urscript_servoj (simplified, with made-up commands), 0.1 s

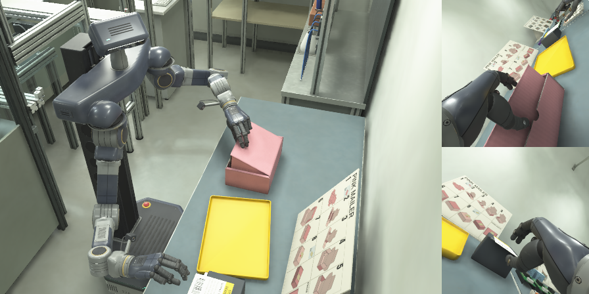R joints 79 35 -19 77 98 -62 -74, 482 -577 943, 86 1 -51, 51 7 86, 33, tips 15 22 124, 23 71 125, 6 71 125, -10 40 66, -21 39 60. L joints 46 70 -73 116 56 -49 13, 490 12 976, 41 -31 -86, -49 72 -49, 75, tips 15 -2 124, 23 -92 126, 6 -92 125, -10 -40 66, -21 -39 60. Torso joints 466. Base. Camera 785 -1152 1954, -23 73 -64, 95 31 0
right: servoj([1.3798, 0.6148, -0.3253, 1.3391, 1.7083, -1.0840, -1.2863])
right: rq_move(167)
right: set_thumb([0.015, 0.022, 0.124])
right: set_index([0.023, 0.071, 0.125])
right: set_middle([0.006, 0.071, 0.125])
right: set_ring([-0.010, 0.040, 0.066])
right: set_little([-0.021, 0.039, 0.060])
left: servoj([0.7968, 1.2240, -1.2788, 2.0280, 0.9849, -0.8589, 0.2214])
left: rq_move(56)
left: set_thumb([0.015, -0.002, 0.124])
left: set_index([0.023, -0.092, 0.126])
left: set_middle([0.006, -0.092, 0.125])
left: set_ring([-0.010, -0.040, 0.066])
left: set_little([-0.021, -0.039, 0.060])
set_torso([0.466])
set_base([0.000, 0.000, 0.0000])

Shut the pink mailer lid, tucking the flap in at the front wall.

right: servoj([1.3823, 0.5799, -0.3340, 1.3731, 1.6584, -1.0379, -1.2282])
right: rq_move(168)
right: set_thumb([0.015, 0.023, 0.124])
left: servoj([0.7926, 1.2302, -1.2816, 2.0188, 0.9938, -0.8586, 0.2086])
left: rq_move(96)
left: set_thumb([0.009, -0.008, 0.125])
left: set_index([0.024, -0.087, 0.126])
set_base([0.000, 0.000, 0.0003])
